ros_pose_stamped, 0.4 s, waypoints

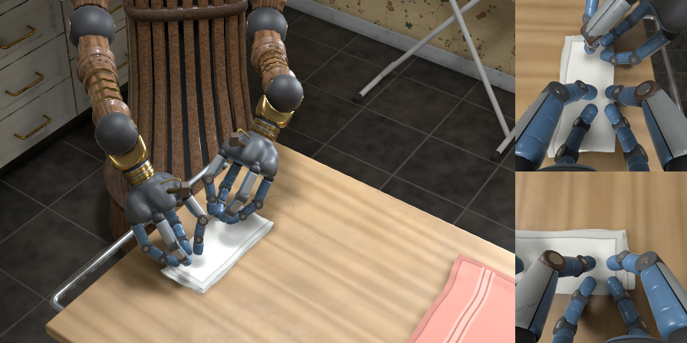R 977 -107 890, 41 40 -82, 9 -91 -40, 29, tips 0 -24 179, 25 0 179, 0 25 179, -24 0 179. L 884 -17 905, 52 -53 -67, -16 -83 53, 23, tips 0 22 179, 22 0 179, 0 -21 179, -21 0 179. Camera 2173 -187 2167, -74 14 -66, 16 99 2
right_pose: {position: {x: 0.9766, y: -0.1066, z: 0.8903}, orientation: {x: -0.954, y: 0.002, z: -0.213, w: 0.212}}
right_gripper: {position: 0.0294}
right_thumb: {thumb_x: 0.0000, thumb_y: -0.0244, thumb_z: 0.1785}
right_index: {index_x: 0.0245, index_y: 0.0001, index_z: 0.1786}
right_middle: {middle_x: 0.0002, middle_y: 0.0246, middle_z: 0.1790}
right_ring: {ring_x: -0.0243, ring_y: 0.0000, ring_z: 0.1788}
left_pose: {position: {x: 0.8844, y: -0.0173, z: 0.9047}, orientation: {x: 0.914, y: 0.001, z: 0.285, w: 0.290}}
left_gripper: {position: 0.0233}
left_thumb: {thumb_x: 0.0000, thumb_y: 0.0218, thumb_z: 0.1788}
left_index: {index_x: 0.0218, index_y: 0.0003, index_z: 0.1788}
left_middle: {middle_x: -0.0001, middle_y: -0.0211, middle_z: 0.1789}
left_ring: {ring_x: -0.0209, ring_y: 0.0004, ring_z: 0.1785}

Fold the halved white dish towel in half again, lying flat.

right_pose: {position: {x: 0.9769, y: -0.1067, z: 0.8894}, orientation: {x: -0.954, y: 0.002, z: -0.213, w: 0.211}}
right_gripper: {position: 0.0297}
right_index: {index_x: 0.0249, index_y: 0.0002, index_z: 0.1787}
right_middle: {middle_x: 0.0001, middle_y: 0.0250, middle_z: 0.1792}
right_ring: {ring_x: -0.0247, ring_y: 0.0002, ring_z: 0.1789}
left_pose: {position: {x: 0.8924, y: -0.0251, z: 0.8997}, orientation: {x: 0.913, y: 0.001, z: 0.286, w: 0.290}}
left_thumb: {thumb_x: 0.0000, thumb_y: 0.0214, thumb_z: 0.1790}
left_index: {index_x: 0.0216, index_y: 0.0005, index_z: 0.1790}
left_middle: {middle_x: -0.0001, middle_y: -0.0215, middle_z: 0.1791}
left_ring: {ring_x: -0.0213, ring_y: 0.0004, ring_z: 0.1787}
